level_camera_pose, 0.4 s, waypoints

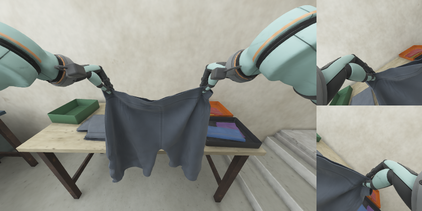R 148 116 329, -12 90 42, -3 -42 91, 0, tips 12 32 105, 17 42 105, 2 38 105. L -158 118 327, 32 86 40, 1 42 -91, 0, tips 12 -33 106, 18 -43 106, 3 -43 106. Base. Head 0 18. Camera 1353, 0 47 88, 100 0 0
R537529332488590542497458591000t500500500i500500500m500500500 L460529332532586540501542409000t500500500i500500500m500500500 B500500500 E500500

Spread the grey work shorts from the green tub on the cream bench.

Rt503522491i499485493m502493496 Lt503476489i498517492m501508495
